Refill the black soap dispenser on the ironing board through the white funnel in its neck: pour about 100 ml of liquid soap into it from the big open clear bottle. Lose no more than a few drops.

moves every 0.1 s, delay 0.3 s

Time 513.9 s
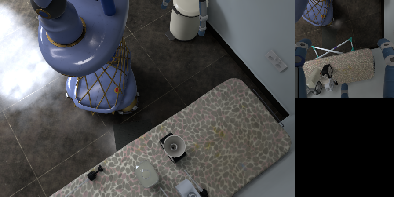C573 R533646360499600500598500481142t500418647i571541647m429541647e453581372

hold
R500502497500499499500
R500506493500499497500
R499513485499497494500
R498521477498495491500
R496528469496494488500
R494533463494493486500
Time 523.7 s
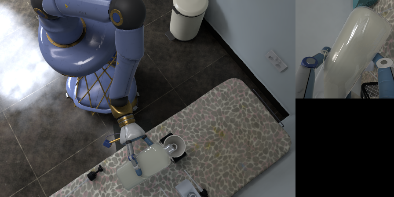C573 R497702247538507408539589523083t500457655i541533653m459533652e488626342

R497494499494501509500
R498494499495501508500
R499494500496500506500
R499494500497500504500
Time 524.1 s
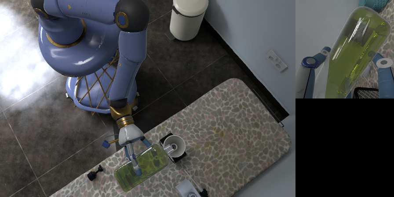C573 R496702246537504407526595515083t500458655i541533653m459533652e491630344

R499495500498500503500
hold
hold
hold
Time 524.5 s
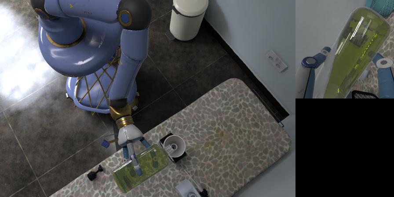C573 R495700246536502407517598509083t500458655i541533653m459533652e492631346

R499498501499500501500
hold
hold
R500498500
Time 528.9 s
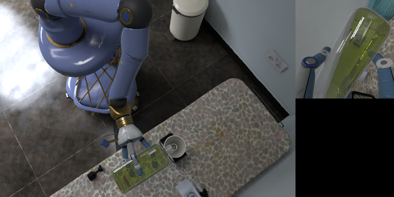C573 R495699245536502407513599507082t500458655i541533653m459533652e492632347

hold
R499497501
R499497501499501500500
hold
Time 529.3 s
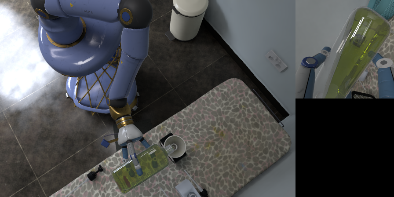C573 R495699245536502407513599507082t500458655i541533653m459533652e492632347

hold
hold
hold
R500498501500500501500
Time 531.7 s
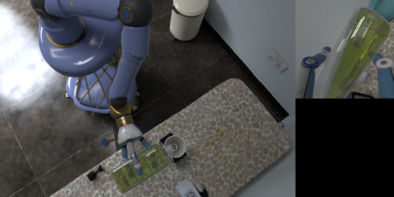C573 R495698246535501406512599506082t500458655i541533653m459533652e492631347

hold
R500498500
hold
hold
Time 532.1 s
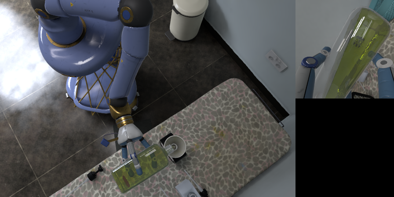C573 R495698246535501406511599505082t500458655i541533653m459533652e493631347

hold
R500499501500500499500
R500501501501500498500
R500503501503500496500
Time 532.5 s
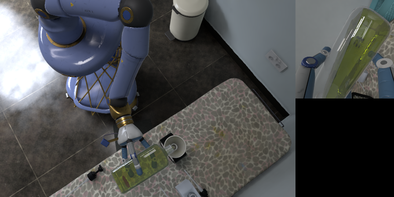C573 R495698246535501406511599505082t500458655i541533653m459533652e493631348

R500504501504500494500
R501504501505500492500
R502505502506500490500
R502503502506500489500
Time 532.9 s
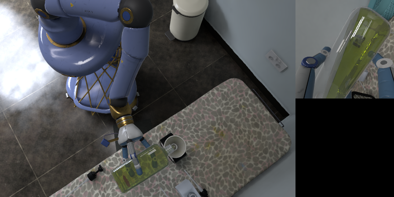C573 R495700246535502407514599508082t500458655i540533653m459533652e492631347

R502501502506500490500
R501500502504500494500
R501499501
hold
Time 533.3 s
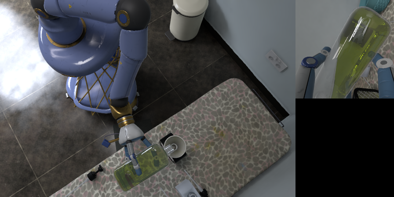C573 R496702246536505407529594516082t500458655i540533653m459533652e491630344

hold
hold
R500497501501500499500
R502496502502500497500
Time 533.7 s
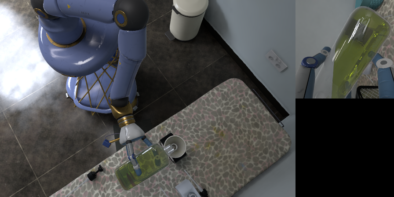C573 R496703247536506407534592519082t500458655i540533653m459533652e490629344

R503493503504500493500
R505491504506500490500
R506489504507500488500
R508489505509499486500
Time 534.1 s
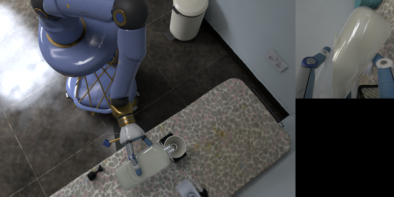C573 R497702247536507407536591521082t500458655i540533653m459533652e489627344

R507490504509499485500
R506491503509500485500
R504494501509500485500
R503497499509500485500
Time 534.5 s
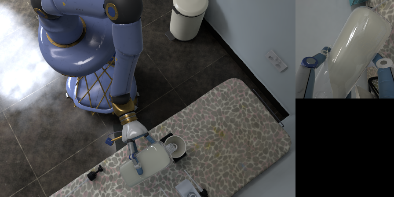C573 R500699249538511408552580531082t500458655i540533653m459533652e485619343

R501499496509499485500
R500501495509499486500
R498502493509500486500
R498504493509500485500
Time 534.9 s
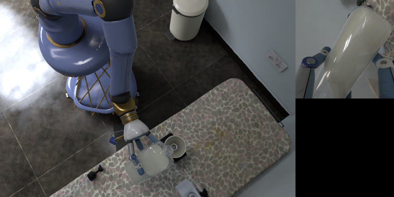C573 R502697249541515410569560541082t500457655i540533653m459533652e480614340

R498505492509499485500
R497505492509499485500
R496507493510500485500
R496512493509500486500
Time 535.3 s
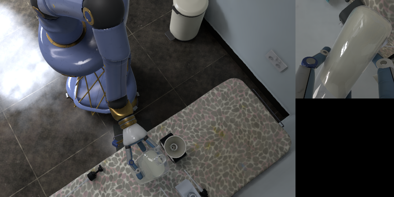C573 R502698246545518412580536548082t500457655i540533653m460533652e475613334

R497523494507500489500
R499532496505500493500
R499532498502499497500
R499526500
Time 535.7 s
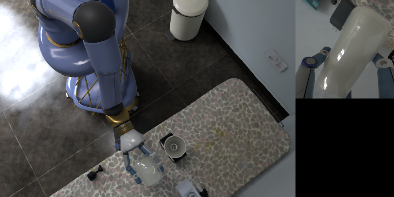C573 R501703243549519415585509552081t500457655i540533653m460533652e470615326

R498517501500500500500
R499510501
R499504501
hold
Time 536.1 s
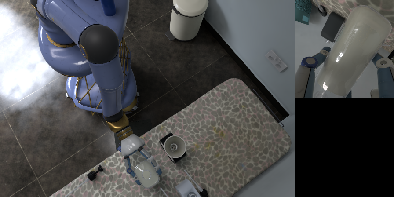C573 R500717241551519416585501553081t500457655i540533653m460533652e471627319

hold
hold
hold
hold
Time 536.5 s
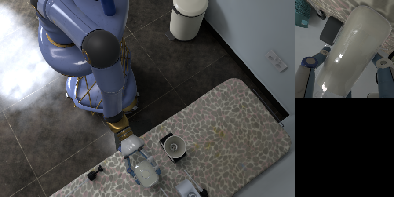C573 R500719241551519416585501552081t500457655i539533653m460533652e471630318

R500500500
R500501500t500525496i488487500m512489500
Rt500508499i497494500m503495500
Rt500499500i501500500m499500500
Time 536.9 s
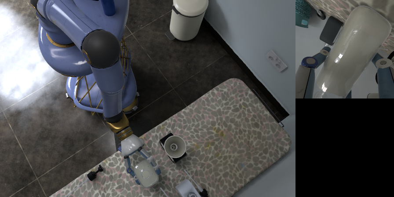C573 R500720241551519416585501552081t500457655i539533653m460533652e471630318

R501500501t500498500i502500501m499500501
R501500501t500499499i503500501m498500501
R502500501t500499499m498501501
R503500501t500502497i508501500m491502500
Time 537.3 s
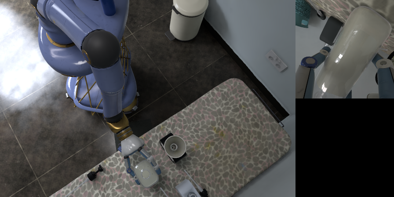C573 R500720241551519416585501552083t500456655i539534653m460534652e471630318

R503500502t500504494i518504497m482504497
R502499502t500498492i522505496m479505496
R501499501t500491491i520505495m481505495
Rt500479492i514504495m485504495
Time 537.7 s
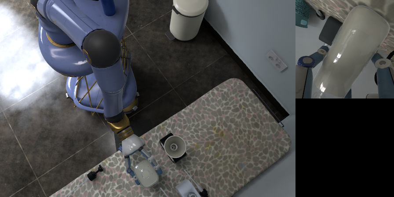C573 R501720241551520416585501552090t500452653i543534654m456535653e472630319

Rt500471498i508502496m492502497
Rt500474503i505501498
Rt500485504i503501499m498500499
Ri502501499
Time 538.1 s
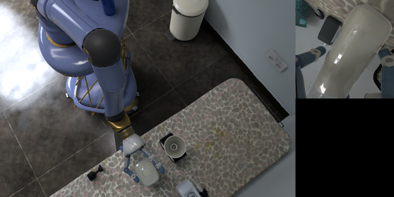C573 R502720242551520416585501552123t500445644i566539649m434540649e472630319

Rt500498500
Rt500499500
hold
hold
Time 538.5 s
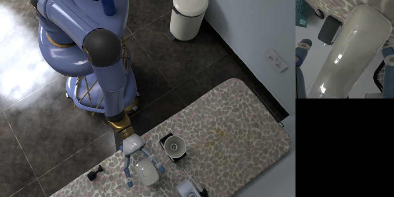C573 R502720242551520416585501552142t500419647i571541647m430541647e472630319

R498498504
R495496508
R490494515
R486492522
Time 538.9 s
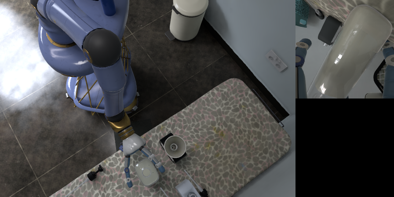C573 R502720242551520416585501552142t500418647i571541646m429541647e472630319

R484489527
R483489528
R485490525
R488493520
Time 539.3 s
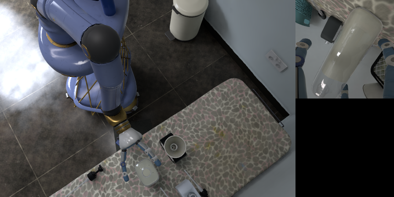C573 R497717249551520416585501552142t500418647i571541646m429541647e472626321

R491495514
R495497508
R498499503
hold
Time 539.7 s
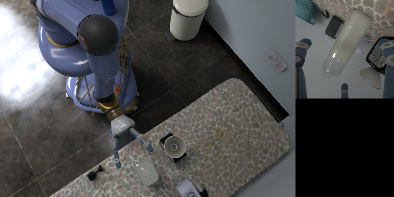C573 R491713259551520416585501552142t500418647i571541646m429541647e471621323

hold
hold
hold
hold
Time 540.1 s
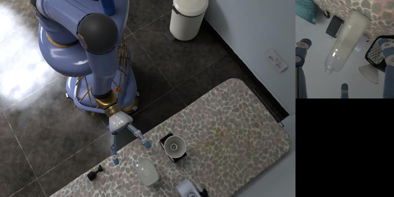C573 R489712262551520416585501552142t500418647i571541646m429541647e471620323

hold
hold
hold
hold
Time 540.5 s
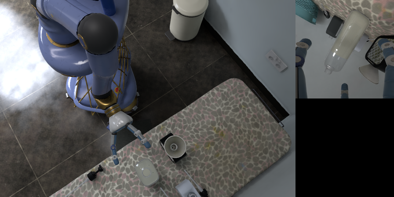C573 R489712262551520416585501552142t500418647i571541646m429541647e471621323

hold
hold
hold
hold
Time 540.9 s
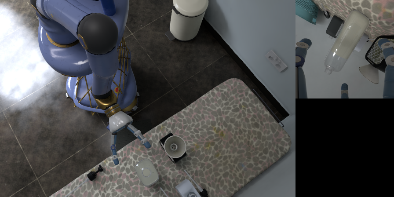C573 R489712262551520416585501552142t500418647i571541646m429541647e471621323

hold
hold
hold
hold
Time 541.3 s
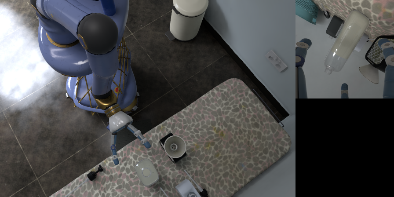C573 R489712262551520416585501552142t500418647i571541646m429541647e471621323

hold
hold
hold
hold
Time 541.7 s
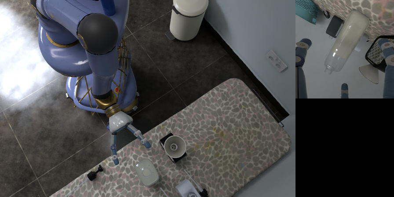C573 R489712262551520416585501552142t500418647i571541646m429541647e471621323

done
